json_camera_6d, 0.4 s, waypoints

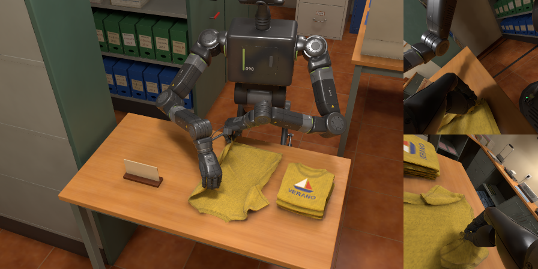R 51 190 1649, 4 77 64, 33 59 -74, 0, tips 16 41 125, 22 53 127, 4 48 125, -13 47 122, -28 49 110. L 131 12 1879, -10 72 69, 91 34 -23, 0, tips 12 -42 124, 22 -50 126, 2 -52 126, -13 -47 122, -27 -49 109. Base. Camera 1260, -5 -77 -64
{"right": {"position": [0.051, 0.190, 1.649], "rotation": [0.945, -0.237, 0.226, 0.325, 0.593, -0.737], "gripper": 0.000, "thumb": [0.016, 0.041, 0.125], "index": [0.022, 0.053, 0.127], "middle": [0.004, 0.048, 0.125], "ring": [-0.013, 0.047, 0.122], "little": [-0.028, 0.049, 0.110]}, "left": {"position": [0.131, 0.012, 1.879], "rotation": [0.399, -0.603, 0.690, 0.911, 0.343, -0.228], "gripper": 0.000, "thumb": [0.012, -0.042, 0.124], "index": [0.022, -0.050, 0.126], "middle": [0.002, -0.052, 0.126], "ring": [-0.013, -0.047, 0.122], "little": [-0.027, -0.049, 0.109]}, "base": [0.000, 0.000, 0.000]}

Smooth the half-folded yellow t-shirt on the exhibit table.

{"right": {"position": [0.067, 0.213, 1.649], "rotation": [0.978, -0.129, 0.163, 0.208, 0.620, -0.757], "gripper": 0.000, "thumb": [0.022, 0.088, 0.095], "index": [0.018, 0.024, 0.111], "middle": [0.005, 0.036, 0.117], "ring": [-0.013, 0.047, 0.122], "little": [-0.028, 0.049, 0.110]}, "left": {"position": [0.146, 0.026, 1.883], "rotation": [0.401, -0.601, 0.691, 0.889, 0.438, -0.135], "gripper": 0.000, "thumb": [0.022, -0.084, 0.097], "index": [0.018, -0.023, 0.111], "middle": [0.006, -0.037, 0.118], "ring": [-0.013, -0.047, 0.122], "little": [-0.027, -0.050, 0.109]}, "base": [0.000, 0.000, 0.000]}
